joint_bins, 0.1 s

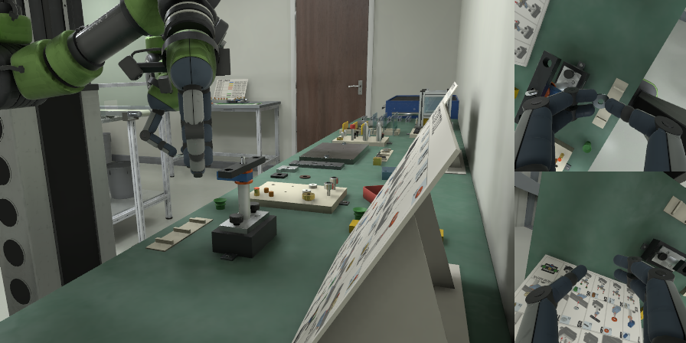R joints -6 -6 122 -36 -95 -124, 438 -248 212, 0 0 -100, -50 87 0, 38, tips 0 -28 145, 12 27 147, -12 27 147. L joints -43 -10 119 38 -107 70, 288 -63 173, 21 -21 -95, -92 -37 -12, 11, tips 0 15 129, 12 -13 131, -12 -14 131. Torso joints 816. Base. Camera 711 -693 313, -39 89 -23, 92 39 -3

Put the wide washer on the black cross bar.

128 128 128 128 128 128 77 128 128 128 128 128 128 128 128 128 136 134 123 132 130 149 0 128 128 128 128 128 128 128 128 128 128 128 128 128
